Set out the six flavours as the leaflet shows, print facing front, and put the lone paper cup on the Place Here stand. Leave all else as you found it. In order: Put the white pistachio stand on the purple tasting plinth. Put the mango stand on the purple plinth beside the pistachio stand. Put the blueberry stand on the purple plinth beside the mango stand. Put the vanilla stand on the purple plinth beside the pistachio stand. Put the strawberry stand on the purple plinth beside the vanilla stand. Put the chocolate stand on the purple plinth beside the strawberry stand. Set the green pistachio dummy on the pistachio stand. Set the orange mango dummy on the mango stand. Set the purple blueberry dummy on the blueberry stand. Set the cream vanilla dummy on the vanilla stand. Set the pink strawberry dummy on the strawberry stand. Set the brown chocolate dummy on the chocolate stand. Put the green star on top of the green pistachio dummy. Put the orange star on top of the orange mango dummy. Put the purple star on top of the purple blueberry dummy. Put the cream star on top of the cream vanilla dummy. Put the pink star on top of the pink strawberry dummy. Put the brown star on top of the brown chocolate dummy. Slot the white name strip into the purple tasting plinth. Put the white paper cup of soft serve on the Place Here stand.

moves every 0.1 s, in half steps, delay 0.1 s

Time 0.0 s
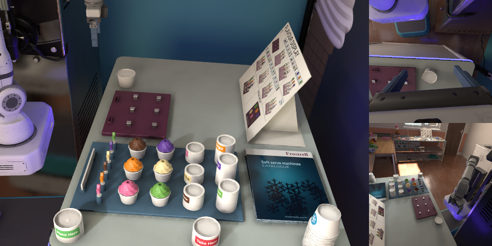C535 R429670619500600500490500599110e360598559

hold
R500496500
R500486500e500486500
R500472500e500472500
R500460500e500458500
R500450500e500456500
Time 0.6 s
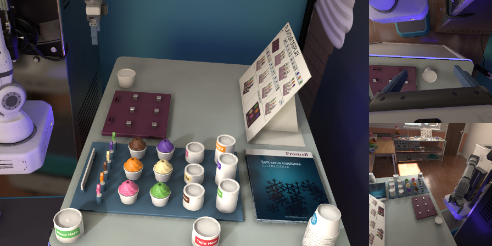C535 R429666619500600500490500599110e360593559

R500446500e499454498
R500446500e499456498
R500456500e500456500
R500458500e500456500
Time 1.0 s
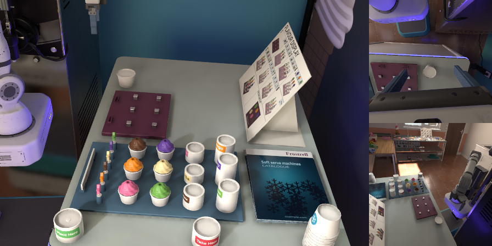C535 R429655619500600500490500599110e360584558

R500458500e500456500
R500456500e500456500
R500456500e500456500
R500454500e500456500
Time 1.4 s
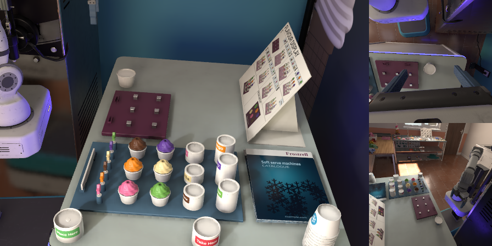C535 R429647619500600500490500599110e360575558

R500458500e500456500
R500458500e500456500
R500458500e500456500
R500458500e500456500
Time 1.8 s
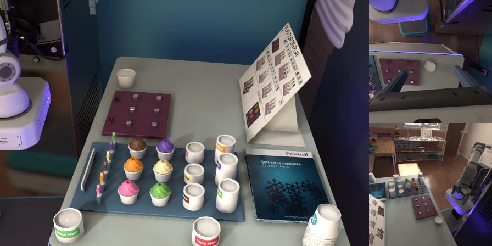C535 R429638619500600500490500599110e360566558

R500468500e501456502
R500482500e501470502
hold
hold
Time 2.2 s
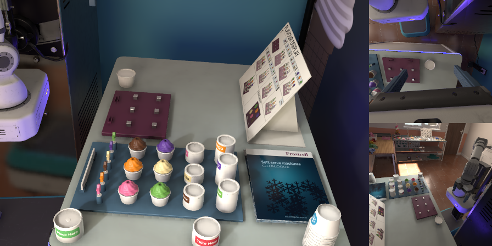C535 R429633619500600500490500599110e360560559

hold
hold
hold
R503498489
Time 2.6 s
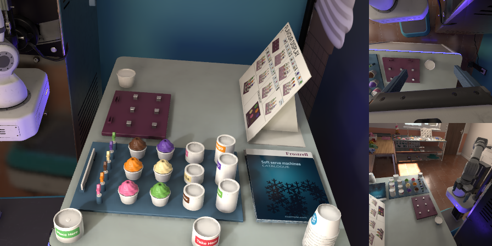C535 R429633619500600500490500599110e360560559

R507498476
R513500452500502500500
R518500433
R527500411500504500500
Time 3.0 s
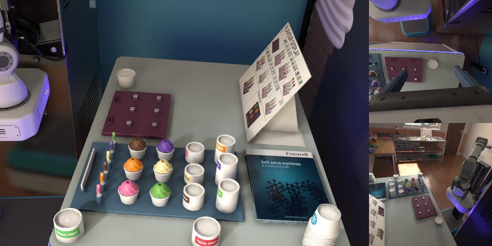C535 R432633611500600500491500600110e357560557

R530500395
R534502386500504500500
R533502384
R535502383497504499500
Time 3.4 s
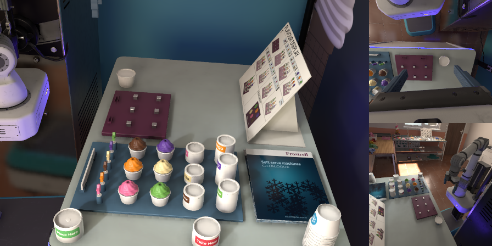C535 R438633589500600501493499600110e352561556

R535502383497504499500
R535502383497504499500
R535502383497504499500
R535502383497504499500
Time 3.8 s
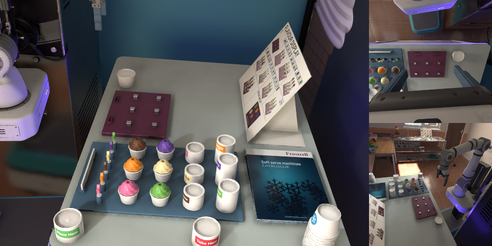C535 R444634566500600501496499600110e353561559

R535502383
R537502383497504499500
R537502383
R537502383500504500500
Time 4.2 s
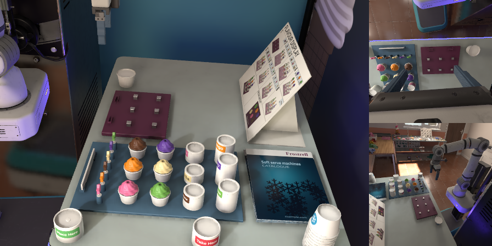C535 R451634542500600500498500600110e361560559

R537502383500504500500
R537502383497504499500
R535502383497504499500
R535502383497504499500
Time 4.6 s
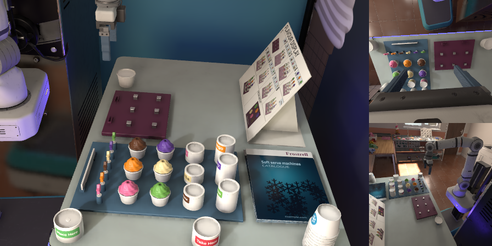C535 R458634519500600501501499600110e373561554

R534502386
R530502400498502501500
R526502418498502501500
R519502442
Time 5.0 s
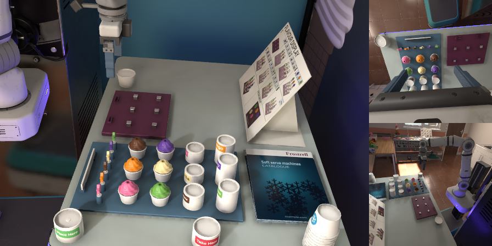C535 R464635499500600501503499600110e385564545

R511502462499502498500
R506500481
hold
R500500500498500501500
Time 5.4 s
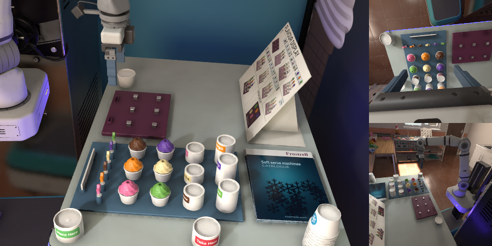C535 R465635494500600501504499600110e387565543

hold
hold
R508504498
R519510492501502497500
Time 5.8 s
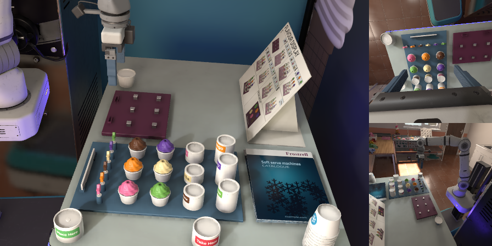C535 R466635494500600500504500600110e388565543

R537522485499502494500
R552532474500504491464
R569542467498504488500
R582552462499504485500
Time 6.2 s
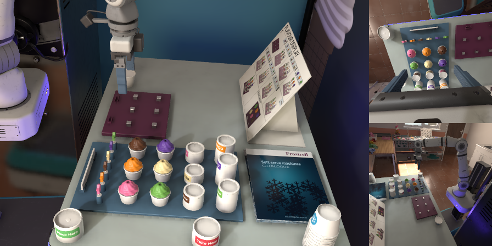C535 R475641489505600499506500600102e395568538

R590556460499504485500
R594558459499506485500
R593560457498506483500
R591560458498506483500
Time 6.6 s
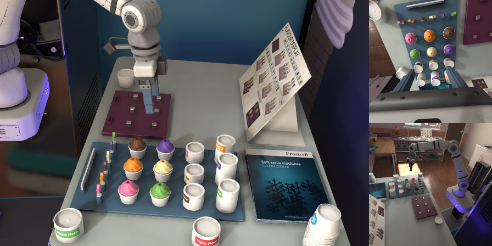C535 R494653481515599498509500600074e408577530

R591558458496506484500
R594560459496506484500
R594560459498506483500
R591560458498506483500
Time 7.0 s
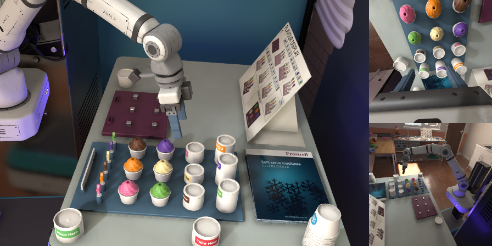C535 R512665472525597496513501599074e420588523

R588562457499506485500
R589564459499504485500
R587566460498504483500
R582564462498504483500
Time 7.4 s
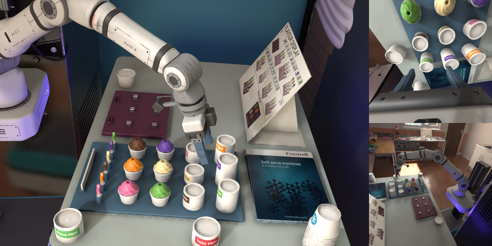C535 R530678464534594494517500599074e432605516

R569558467498504488500
R555550475497504490500
R536538483
R519524492500502496500
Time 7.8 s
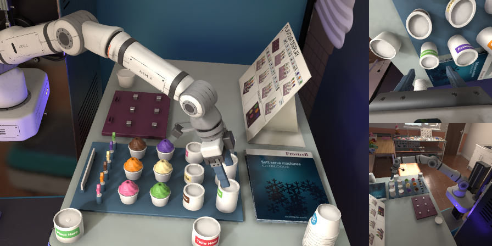C535 R541688459540591492519500598074e439620512

R507512496
hold
R500500500499500498500
hold
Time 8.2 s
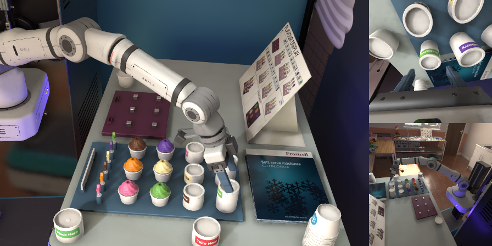C535 R542690458541591492520500598074e440622511

hold
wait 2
R499504498
R499512498
R500528500
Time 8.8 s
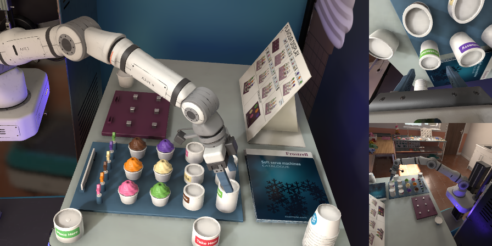C535 R542690458542591492520500598074e440622511

R500538500
R500540500
R500534500
R498524501
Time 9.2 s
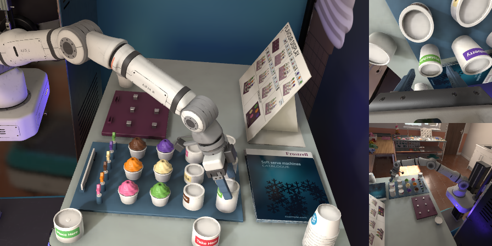C535 R542698458542591492520500598074e441624511

R498516501
hold
R500502500
R500500500500500500474
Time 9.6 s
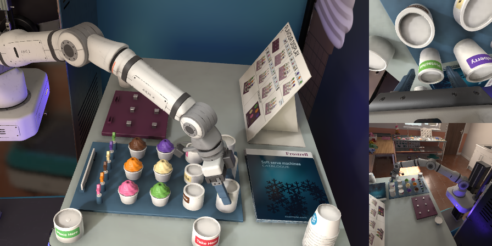C535 R542701458542591492520500598074e441625510

hold
hold
hold
hold
